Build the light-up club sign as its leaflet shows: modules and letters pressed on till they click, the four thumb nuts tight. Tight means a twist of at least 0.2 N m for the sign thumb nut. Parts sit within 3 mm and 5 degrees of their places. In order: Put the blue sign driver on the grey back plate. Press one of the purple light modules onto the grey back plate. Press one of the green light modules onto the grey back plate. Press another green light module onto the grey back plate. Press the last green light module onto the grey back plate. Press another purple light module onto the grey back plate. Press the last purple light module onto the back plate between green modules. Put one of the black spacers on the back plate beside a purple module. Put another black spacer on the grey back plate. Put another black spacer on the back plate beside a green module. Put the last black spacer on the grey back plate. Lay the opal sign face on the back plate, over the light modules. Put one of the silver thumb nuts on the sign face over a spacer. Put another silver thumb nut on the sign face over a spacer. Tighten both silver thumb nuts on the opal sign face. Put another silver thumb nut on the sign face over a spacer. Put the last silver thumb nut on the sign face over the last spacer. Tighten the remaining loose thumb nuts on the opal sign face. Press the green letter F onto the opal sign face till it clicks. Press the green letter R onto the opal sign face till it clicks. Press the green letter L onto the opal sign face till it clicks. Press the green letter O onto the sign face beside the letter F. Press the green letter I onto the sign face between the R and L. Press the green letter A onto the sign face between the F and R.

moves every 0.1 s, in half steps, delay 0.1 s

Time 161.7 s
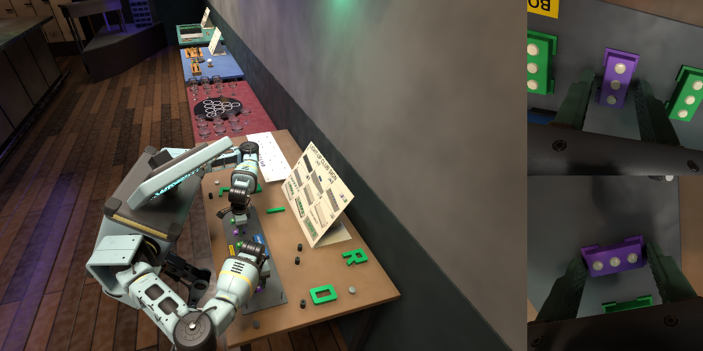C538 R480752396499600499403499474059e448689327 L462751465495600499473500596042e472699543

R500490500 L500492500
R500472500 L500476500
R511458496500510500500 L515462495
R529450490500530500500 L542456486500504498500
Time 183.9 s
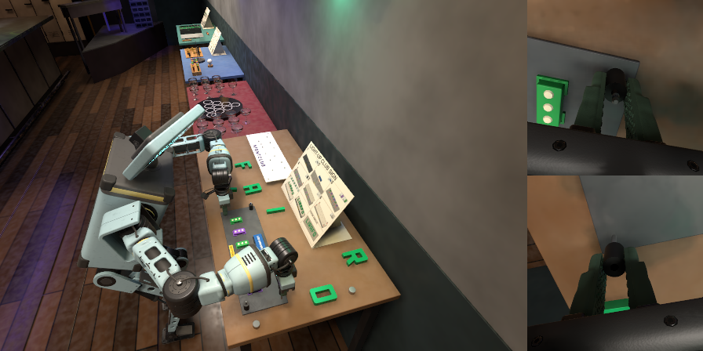C538 R505741388501600500473500596019e435688356 L442750494499600500473500596019e424696570

L500502498
hold
R500502500
hold
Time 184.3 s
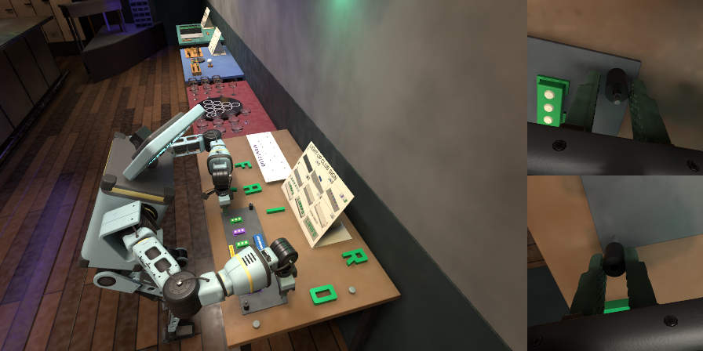C538 R505741387501600500473500596019e435688356 L442750494499600500473500596029e424696569

R500504500
R500506500
R500506500
hold
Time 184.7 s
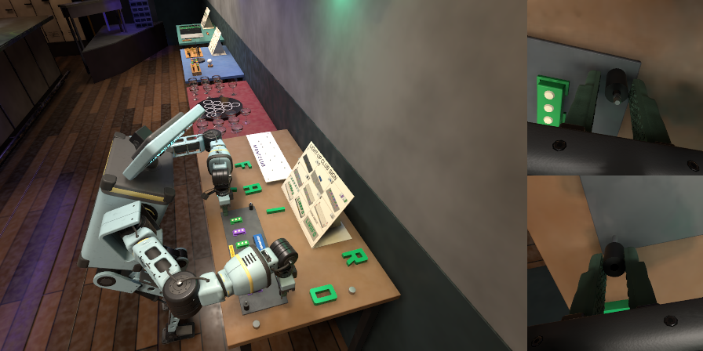C538 R506741387501600500473500596019e435688356 L442750494500600500473500596029e424696569

hold
hold
R500500500
R500492500
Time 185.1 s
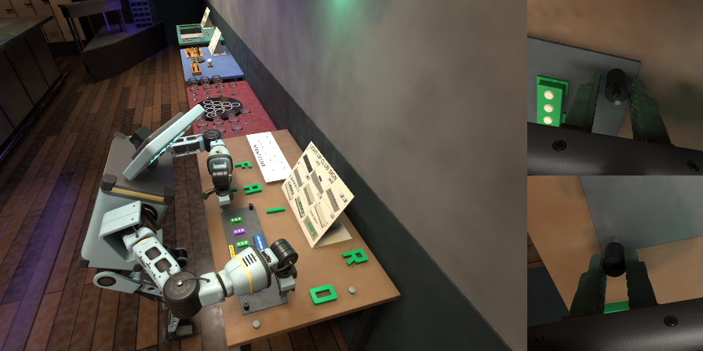C538 R505742387501600500473500596019e435689356 L442750494499600500473500596029e424696570

R500492500
hold
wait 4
R498500500
R498502500
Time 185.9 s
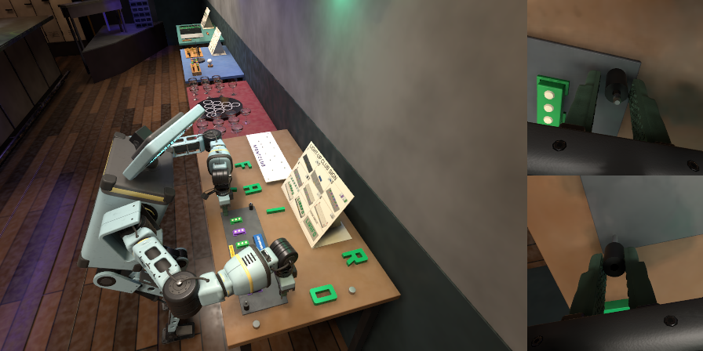C538 R505741387501600500473500596019e435688355 L442750494499600500473500596029e424696570

R500504500
R500506500
R500506500
hold
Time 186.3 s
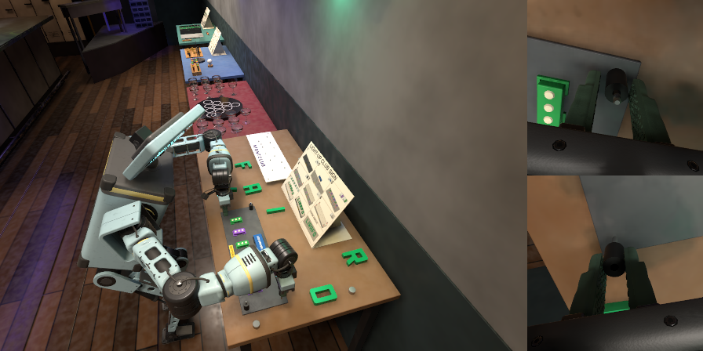C538 R505742387501600500473500596019e435689355 L442750494499600500473500596029e424696570

hold
hold
R500516500
R500532500
R500534500
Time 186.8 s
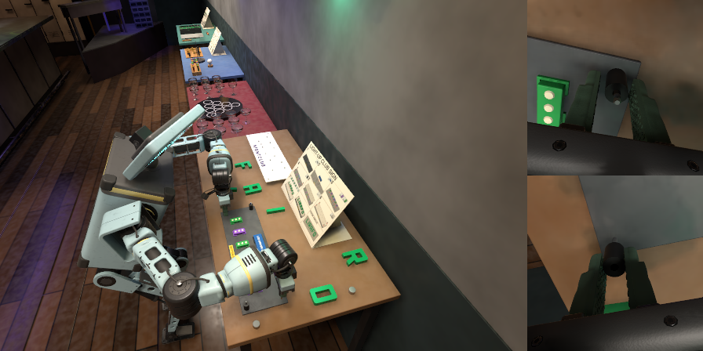C538 R505745387501600500473500596019e435690355 L442750494499600500473500596029e424696570

R500526500
R500518500
R500512500
hold
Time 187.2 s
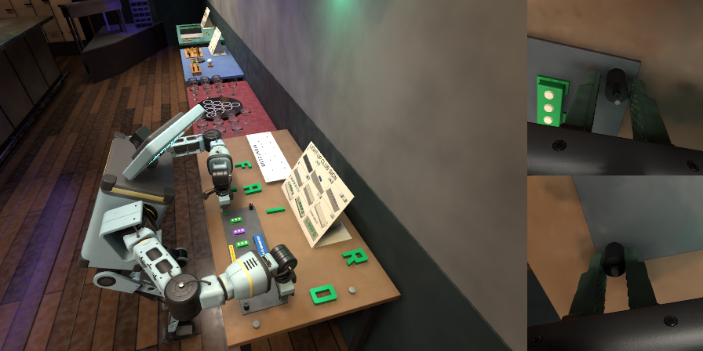C538 R505750387501600500473500596019e435691355 L442750494499600500473500596029e424696570

hold
hold
R500500500500500500540 L500500500500500500531
R500500500500500500540
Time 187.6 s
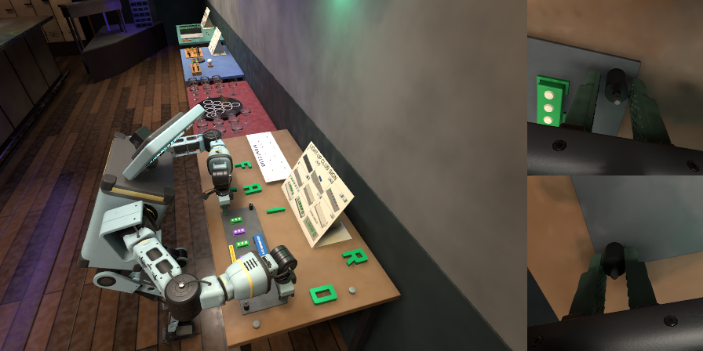C538 R505750387501600500473500596026e435691355 L442750494499600500473500596036e424696570

R500500500500500500534
hold
hold
hold
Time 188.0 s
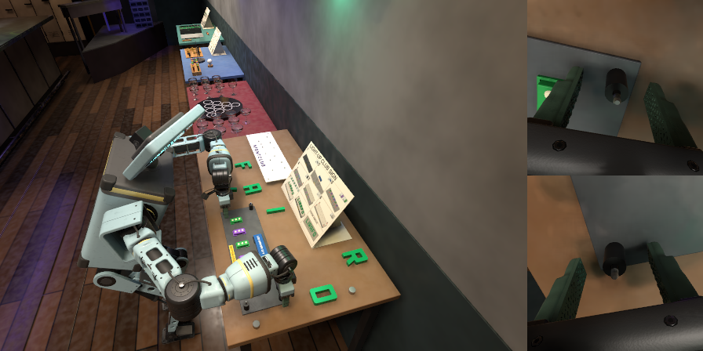C538 R505750387501600500473500596060e435691355 L442750494499600500473500596060e424696570

R500490500 L500490500
R500474500 L500474500
R499456506 L500456508
R497442516500496500500 L499442522500502500500
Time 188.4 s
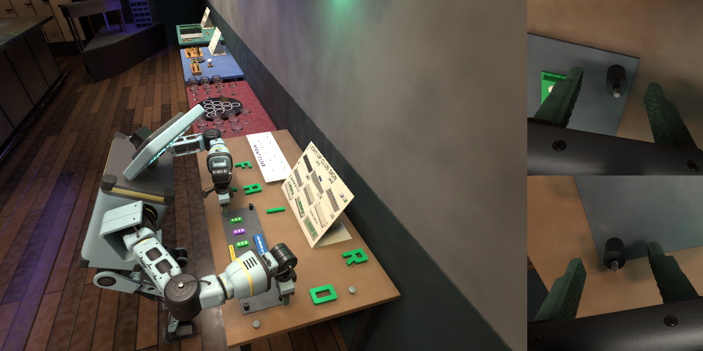C538 R505745388501600500473500596060e435690355 L442745495500600500473500596060e424693570

R495446536500490498500e504478509 L497448546500510498500
R493466556500480498500 L495468574501522496500
R490484567501472496500 L493486591501528496500e454490582
R490492569503468496500 L494494599501532494500
